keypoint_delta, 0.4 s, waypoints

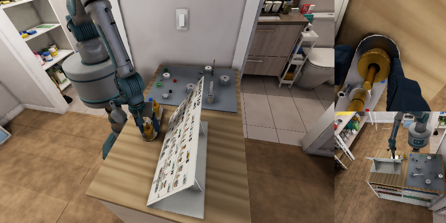R -156 568 470, -1 100 0, -100 -1 1, 54. Base. Camera 615, -6 70 71, 100 8 0

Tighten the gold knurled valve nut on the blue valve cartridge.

R501500500481501500517501500
